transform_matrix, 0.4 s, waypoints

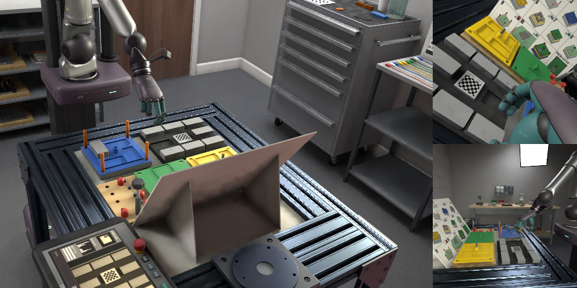R 449 114 926, 0 -1 -100, 100 3 0, 44, tips 15 17 124, 24 76 125, 6 77 126, -10 40 66, -21 39 60. Base. Camera 1597 -443 1643, -69 49 -53, 53 84 9
matrix: -0.032 0.999 -0.001 0.449 0.999 0.032 -0.005 0.114 -0.005 -0.002 -1.000 0.926; gripper: 0.044; thumb: 0.015 0.017 0.124; index: 0.024 0.076 0.125; middle: 0.006 0.077 0.126; ring: -0.010 0.040 0.066; little: -0.021 0.039 0.060
base: 0.000 0.000 0.000

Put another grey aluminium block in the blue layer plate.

matrix: -0.018 1.000 0.000 0.448 1.000 0.018 0.004 0.117 0.004 0.000 -1.000 0.875
base: 0.000 0.000 0.001
